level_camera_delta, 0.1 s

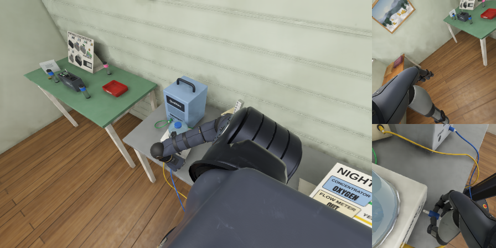R -57 778 392, -17 87 46, 84 37 -40, 2, tips 18 34 106, 19 58 108, 6 45 63, -10 43 56, -22 41 51. L -437 273 -60, 0 100 0, 85 0 -53, 96, tips 15 12 123, 21 -106 124, 4 -106 125, -13 -107 122, -28 -104 102. Base. Head -58 50. Camera 812, 0 77 64, 100 0 0

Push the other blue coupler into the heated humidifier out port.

R501500502500500500498t501510495i502489494m500499501r500500500l501499501 L500500500 B500500500 E501500
